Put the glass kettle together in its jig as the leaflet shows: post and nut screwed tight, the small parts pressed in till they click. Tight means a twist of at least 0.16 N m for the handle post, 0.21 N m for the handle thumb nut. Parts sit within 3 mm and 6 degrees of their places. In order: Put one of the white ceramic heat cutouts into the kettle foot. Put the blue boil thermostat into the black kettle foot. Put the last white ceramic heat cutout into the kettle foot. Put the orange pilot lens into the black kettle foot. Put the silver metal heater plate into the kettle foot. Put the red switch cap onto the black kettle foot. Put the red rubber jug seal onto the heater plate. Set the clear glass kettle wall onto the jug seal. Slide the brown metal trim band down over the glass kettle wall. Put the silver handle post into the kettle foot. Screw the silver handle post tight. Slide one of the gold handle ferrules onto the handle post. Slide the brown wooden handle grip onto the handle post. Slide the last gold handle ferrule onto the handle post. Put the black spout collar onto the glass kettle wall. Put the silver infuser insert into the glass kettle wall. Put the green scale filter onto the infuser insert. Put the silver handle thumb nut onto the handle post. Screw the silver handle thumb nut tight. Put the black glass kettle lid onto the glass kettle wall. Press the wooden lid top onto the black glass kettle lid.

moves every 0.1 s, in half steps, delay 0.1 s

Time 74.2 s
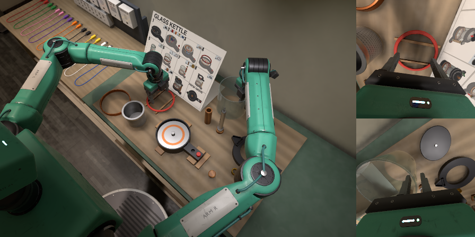C559 R560701386500600500550500413026e546650294 L468716411500600500568500574085e376652420

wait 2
L499502499
R499498499501500499496 L499506499500500500505
L500510500
R498498496500500500495 L500516500
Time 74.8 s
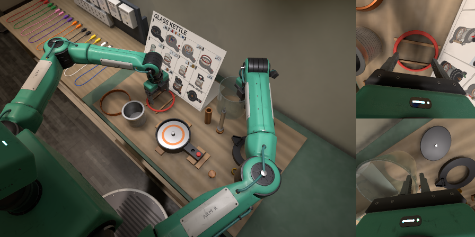C559 R560701387500600501550500413022e546650293 L468717411500600500568500574090e376653420

L499522499
L497524497
L499522499
R497498497500500500496 L500520500
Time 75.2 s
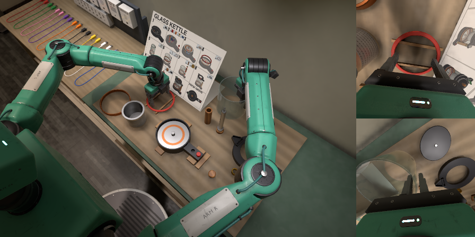C559 R560701386500600500550500413017e546650293 L468722411500600500568500574090e376656420

L500514500
L499508499
R500498497 L499502499
L499500499
